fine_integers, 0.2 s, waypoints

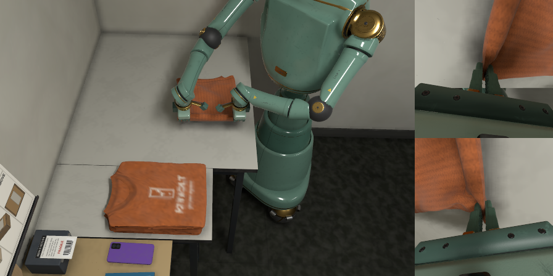R 501 -204 48, -21 -24 -95, 61 73 -32, 8. L 337 -56 44, -20 -25 -95, -60 -73 32, 7. Base. Camera 1247 692 1255, -46 -47 -76, -73 69 2
50089,-20403,4771,-10240,-28128,4581,763,33672,-5552,4444,26590,-9532,-1496,747,0,0,0

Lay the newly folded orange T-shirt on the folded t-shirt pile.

50104,-20351,7136,-10228,-28118,4607,683,33698,-5535,6847,26589,-9498,-1520,422,-1,0,0
